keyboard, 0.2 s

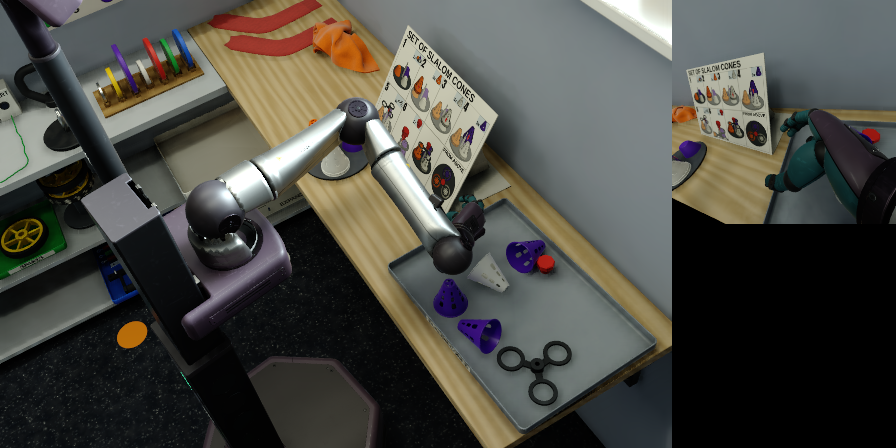R 55 1273 1077, -41 61 68, 86 0 51, 72, tips 15 3 124, 24 90 125, 7 90 125, -10 41 66, -21 39 59. Base. Camera 1434, -12 76 64, 99 16 0

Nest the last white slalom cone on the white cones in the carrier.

> d27 f2 s28 k1 q3 l1
